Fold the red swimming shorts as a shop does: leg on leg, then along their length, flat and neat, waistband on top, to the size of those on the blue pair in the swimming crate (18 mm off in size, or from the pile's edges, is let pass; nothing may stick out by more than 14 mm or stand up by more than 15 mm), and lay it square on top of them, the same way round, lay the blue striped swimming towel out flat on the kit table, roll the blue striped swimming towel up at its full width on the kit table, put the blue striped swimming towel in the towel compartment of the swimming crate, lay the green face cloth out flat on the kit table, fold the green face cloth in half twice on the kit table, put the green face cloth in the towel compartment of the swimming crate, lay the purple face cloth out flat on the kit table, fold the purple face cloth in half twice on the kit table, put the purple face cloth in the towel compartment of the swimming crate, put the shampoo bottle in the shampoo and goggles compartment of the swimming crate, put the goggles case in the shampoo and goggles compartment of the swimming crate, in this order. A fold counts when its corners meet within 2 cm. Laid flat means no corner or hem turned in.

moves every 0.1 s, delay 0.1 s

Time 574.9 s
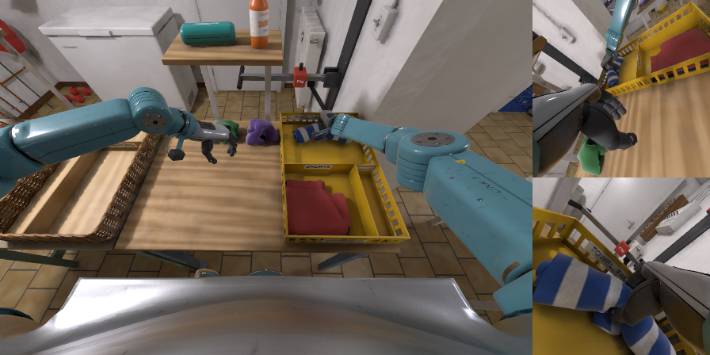C557 R558632403500596529500471596018t514527625i521559627m504561626e573560303 L465600338500600500418500442040t515481624i521425625m504426626e386548284 E500557

Rt502487499i499522496m500520498
R500498500t501480499i499519499m500520499
R501493499t500481499i500514501m500515500
R501487498t499484500i500510502m500511501
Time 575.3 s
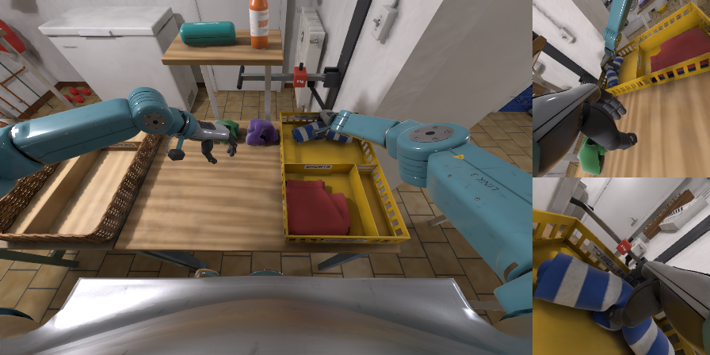C557 R558631402500597526500474597050t516517624i521582623m504581624e573557304 L465600338500600500418500442040t515481624i521425625m504426626e386548284 E500557

R500480496t499491500
R499476494t499500500i500498500m500499500
R499477491t500499500i501500500m500500501
R499480489m500500501
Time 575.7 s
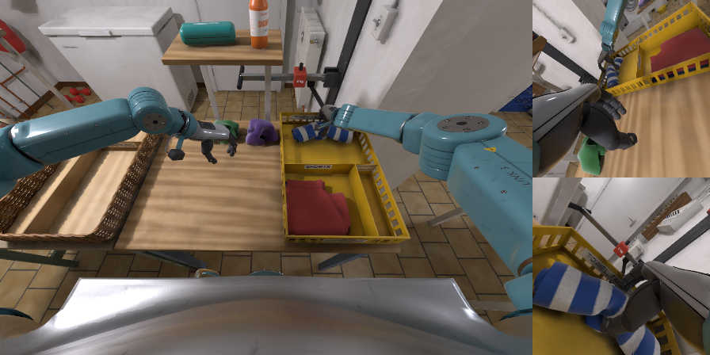C557 R558624401501597526500474597073t515503624i521591625m504591625e581551304 L465600338500600500418500442040t515481624i521425625m504426626e386548284 E500557

R498481487t500499500i500502500m500501500e521483496
R497482484i499500500e520483495
R497483481
R496485480i500499500
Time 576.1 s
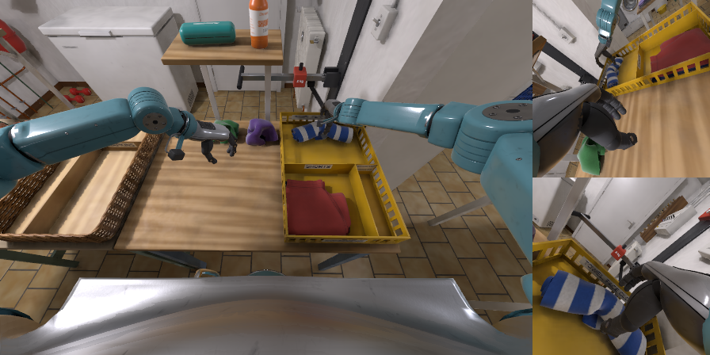C557 R557615395501596526500474596074t515502624i521591625m504591625e591544302 L465600338500600500418500442040t515481624i521425625m504426626e386548284 E500557

R497491487
hold
R500500500
hold
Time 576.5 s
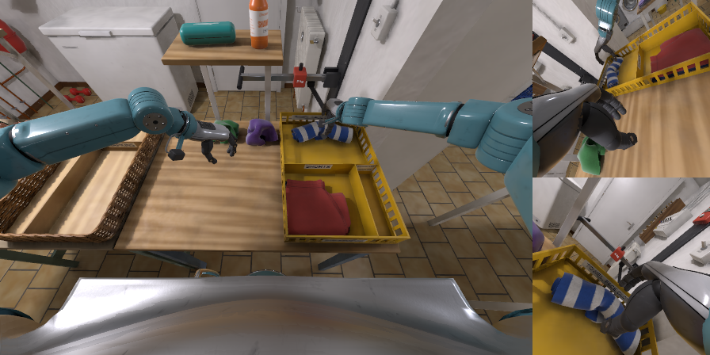C557 R556611390500596526500474596073t515503624i521590625m504591625e596542300 L465600338500600500418500442040t515481624i521425625m504426626e386548284 E500557

R498501499t500504500i500496500m500497500
R488507495t500506500i500494500m500495500
R477513490t500508500i500492500m500493500
R473517488t500511500i500489500m500489500
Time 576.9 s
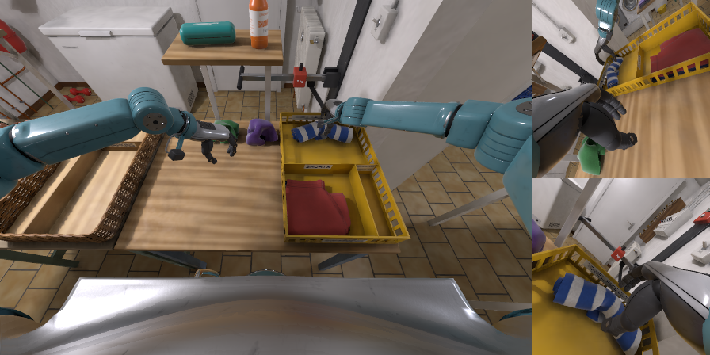C557 R554612389500597526500474597067t515506624i521587625m504588625e595543300 L465600338500600500418500442040t515481624i521425625m504426626e385548284 E500557

R475518489t500512500i500488500m500488500
R478520490t500511500i500488500m500488500e487512504
R482522491t500510500i500489500m500488500e488512503
R485526492t500509500i500489500m500488500e488516501
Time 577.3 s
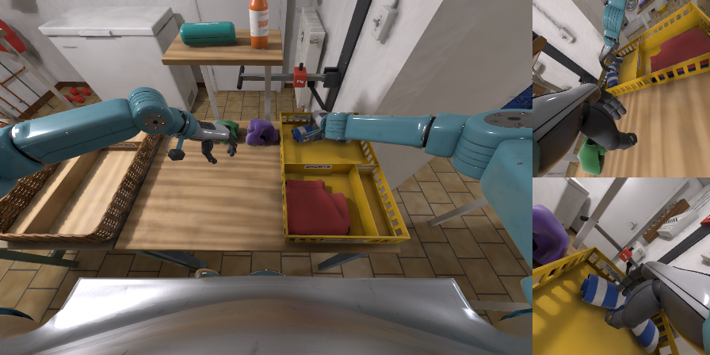C557 R544620384500597526500474597041t515519624i521573625m504575625e591548301 L465600338500600500418500442040t515481624i521425625m504426626e386548284 E500557

R488529492t500502500i500496500m500495500e487519499
R489527494t500503500i500495500m500494500e487518499
R491523497t500503500i500496500m500495500e487515499
R493515504t500504500m500494500
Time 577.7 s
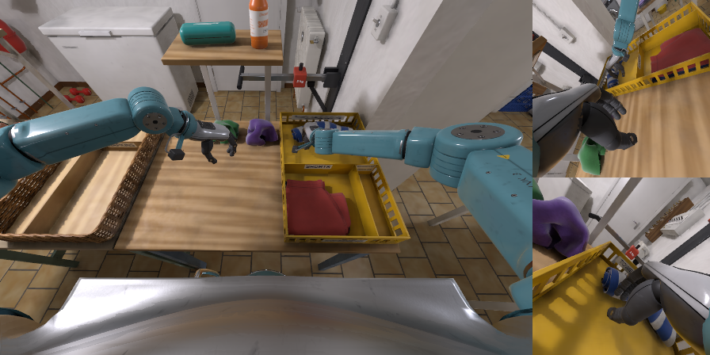C557 R538631381500597526500474597025t515525624i521564625m504565626e585555301 L465600338500600500418500442040t515481624i521425625m504426626e386548284 E500557

R493506512t500505500i500495500m500494500
R494502518t500505500i500495500m500494500
R495502521t500505500i500495500m500494500
R494501521t500504500i500495500m500494500
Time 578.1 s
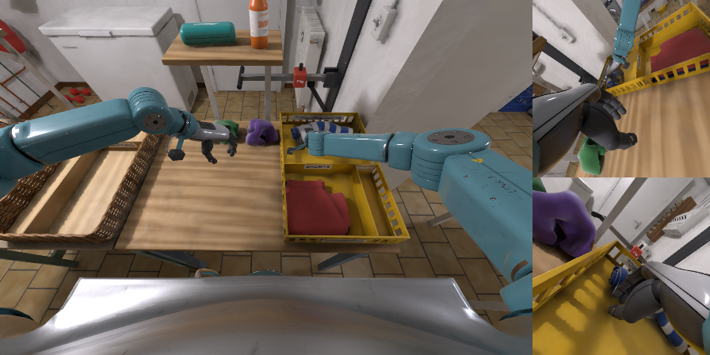C557 R535635385500597526500474597012t515531624i521558625m504557626e578558302 L465600338500600500418500442040t515481624i521425625m504426626e386548284 E500557

R493501520t500504500i500495500m500494499
R493501518t500504500i500495500m500494499
R494500517t500504500i500494499
R495500513t500504500i500494499m500497500
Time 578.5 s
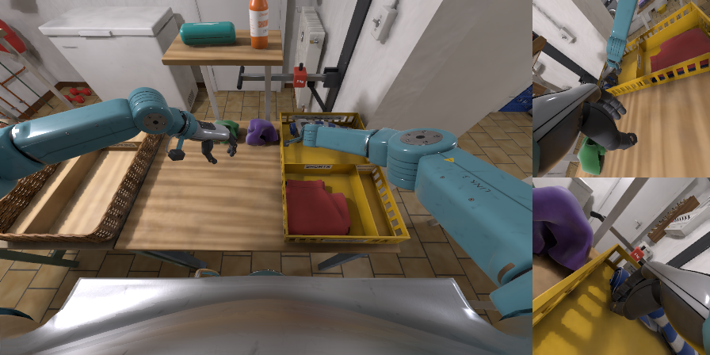C557 R532635393500597526500474597000t515536624i521552626m504549625e567560304 L465600338500600500418500442040t515481624i521425625m504426626e386548284 E500557

R497500508t500504500
R504499497t500505500
R513497485t500506500e534491501
R523495473t500507499e554487497
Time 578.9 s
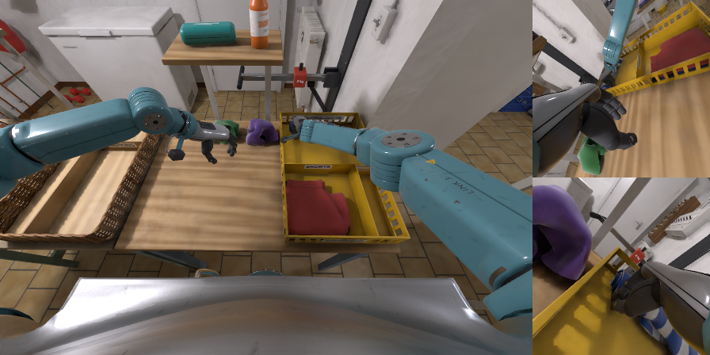C557 R532635396500597526500474597000t515538625i521548625m504547625e563561304 L465600338500600500418500442040t515481624i521425625m504426626e386548284 E500557

R527494465t500509499e559487492
R519496474t501506498i500497499
R508498489t501510497i499494498m500497499
Rt501503498i500501500m500503499
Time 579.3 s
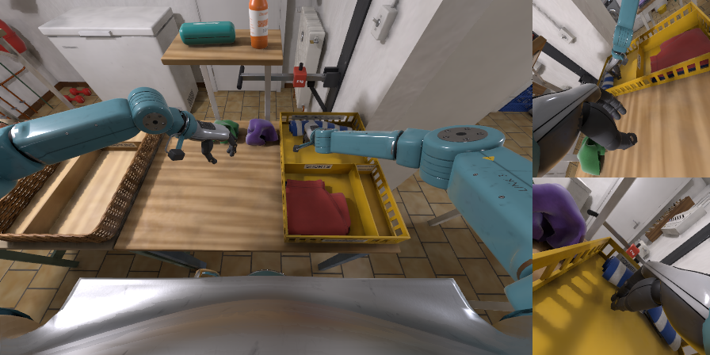C557 R541633385500596526500474596000t514540626i521549625m504547626e583556302 L465600338500600500418500442040t515481624i521425625m504426626e385548284 E500557

hold
Rt501503499
Rt501510497i499495498m500498499
Rt501512496i499493497
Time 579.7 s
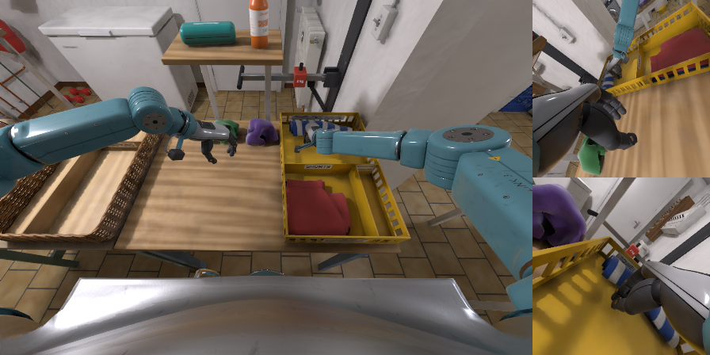C557 R541633384500597526500474597000t515541625i522551626m504550625e584556301 L465600338500600500418500442040t515481624i521425625m504426626e385548284 E500557

Rt501510497
Rt501508497i499494498
hold
Ri499494498
Rt501507498m501499499
hold
hold
Rt502508498
Rt502508497m500498499
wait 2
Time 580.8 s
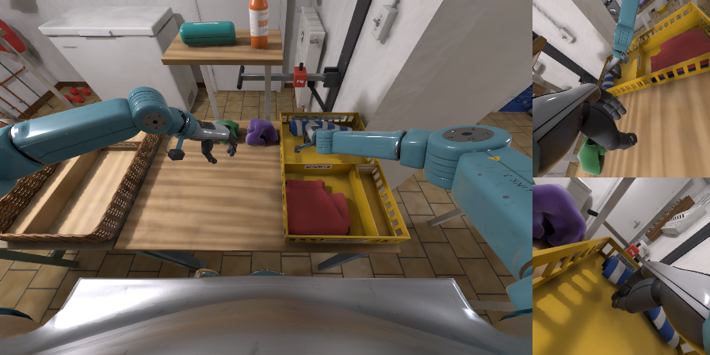C557 R541633384500597526500474597000t514543624i521551626m504550625e584556301 L465600338500600500418500442040t515481624i521425625m504426626e386548284 E500557

Rt501508497
Rt501509497
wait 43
R519500496
R538500491
R546500490
R543500492e529493486
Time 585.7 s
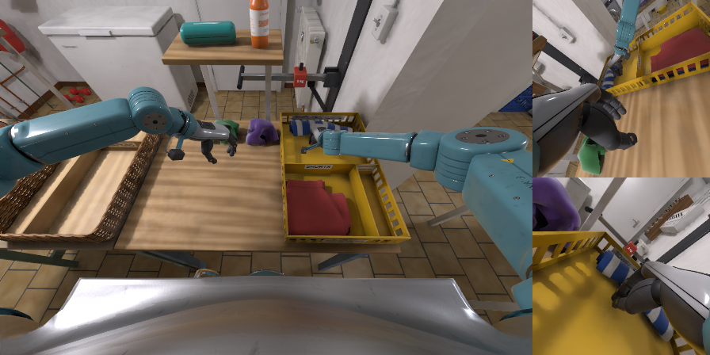C557 R549633382500597526500474597000t514543624i521551626m504550625e590555299 L465600338500600500418500442040t515481624i521425625m504426626e386548284 E500557

R539501494e523493488
R536500496e520494488
R533501496e517496489
R530501497e514497491
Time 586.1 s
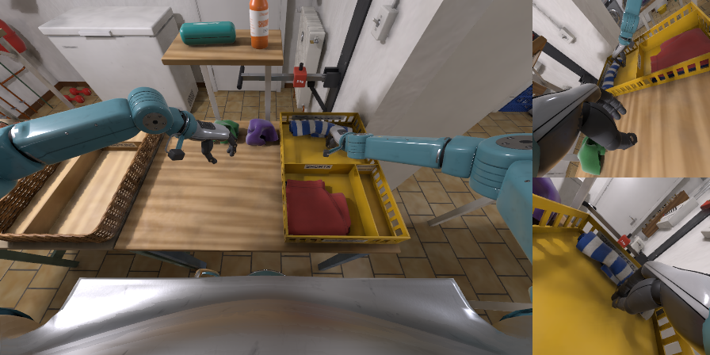C557 R566633380500597526500474597000t514543624i521551626m504550625e601553294 L465600338500600500418500442040t515481624i521425625m504426626e386548284 E500557

R527501499e511498492
R524501500e508499494
R521504502e504501496
R517507505e498503500
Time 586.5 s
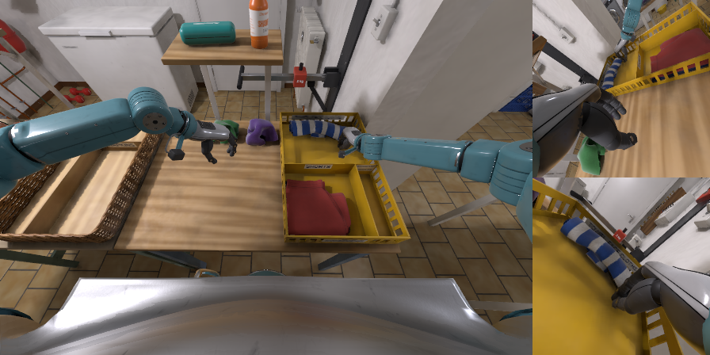C557 R577633379500597526500474597000t514543624i521551626m504550625e606552290 L465600338500600500418500442040t515481624i521425625m504426626e386548284 E500557

R512505511
R507501516
R505500519
R504500520
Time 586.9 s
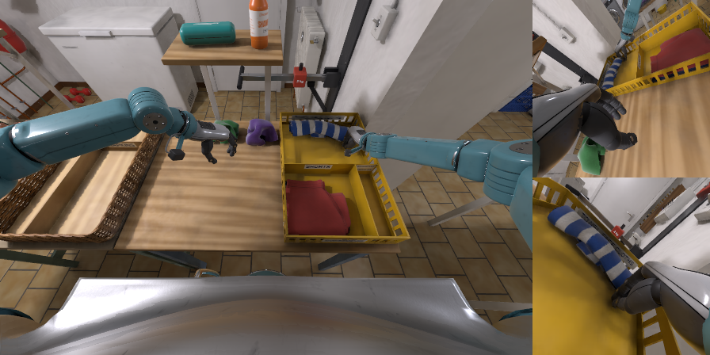C557 R583635383500597526500474597000t514543624i521551626m504550625e603553292 L465600338500600500418500442040t515481624i521425625m504426626e386548284 E500557

R504500520t502511497i499489496m500493499
R505500519500500500500
R506501518
R506501517
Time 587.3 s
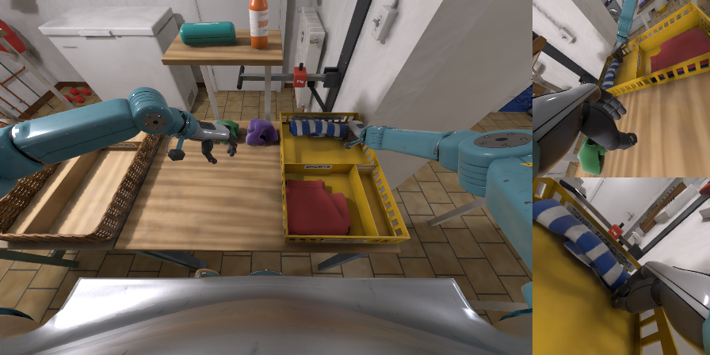C557 R585635392500597526500474597000t514543625i522550626m504548626e594554297 L465600338500600500418500442040t515481624i521425625m504426626e386548284 E500557

R505502514
R503501509
R500500499500501500500
R496497490
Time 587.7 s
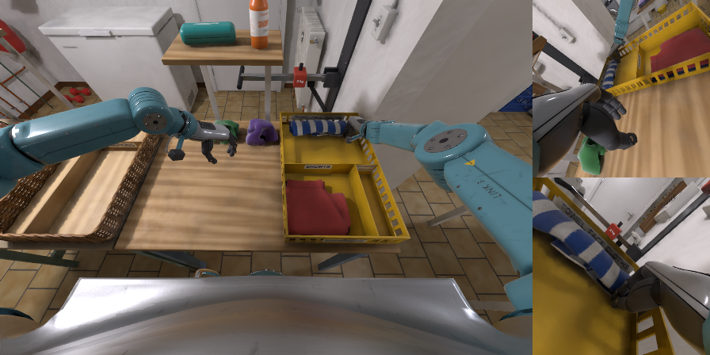C557 R587635397500597526500474597000t514542625i522549625m504547626e582557302 L465600338500600500418500442040t515481624i521425625m504426626e386548284 E500557

R492493484500500500500t502512496
R489486478
R488482473i499492497m500497498
R489480474498499500500t501506498i499497499m500501499
